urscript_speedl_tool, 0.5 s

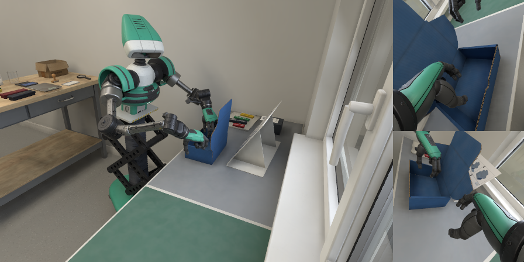R 14 569 978, 10 97 21, 88 -18 44, 64, tips 15 7 124, 24 86 125, 6 86 125, -9 40 65, -21 39 59. L 83 611 1234, 1 100 -1, -37 1 93, 52, tips 15 -13 124, 24 -80 125, 6 -80 125, -10 -40 66, -21 -39 60. Base. Camera 710, 2 44 90, 100 -3 0

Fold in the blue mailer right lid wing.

speedl(in_tool([-0.001, -0.001, 0.000, -0.01, 0.01, 0.00]), a=5) # right
rq_move(85) # right
set_thumb([0.000, 0.000, 0.000]) # right
set_index([0.000, 0.000, 0.000]) # right
set_middle([0.000, 0.000, 0.000]) # right
set_ring([0.000, 0.000, 0.000]) # right
set_little([0.000, 0.000, 0.000]) # right
speedl(in_tool([0.002, -0.002, 0.156, -0.05, -0.01, 0.02]), a=5) # left
rq_move(117) # left
set_thumb([0.000, 0.000, 0.000]) # left
set_index([0.000, 0.000, 0.000]) # left
set_middle([0.000, 0.000, 0.000]) # left
set_ring([0.000, 0.000, 0.000]) # left
set_little([0.000, 0.000, 0.000]) # left
set_base([0.000, 0.000, 0.000])
